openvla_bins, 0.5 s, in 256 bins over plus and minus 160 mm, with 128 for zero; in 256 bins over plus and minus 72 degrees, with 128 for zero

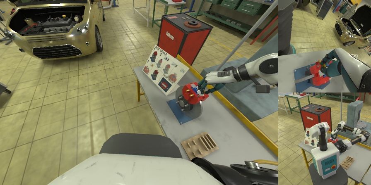R 347 -5 493, 2 58 82, -90 -34 26, 4, tips 14 36 124, 24 54 126, 6 57 125, -10 42 56, -22 42 51. Base. Camera 1478, 0 -58 -81

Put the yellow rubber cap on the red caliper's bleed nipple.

124 133 132 128 128 128 0 128 128 128 128 128 128 128 128 128 128 128 128 128 128 128 128 128 128
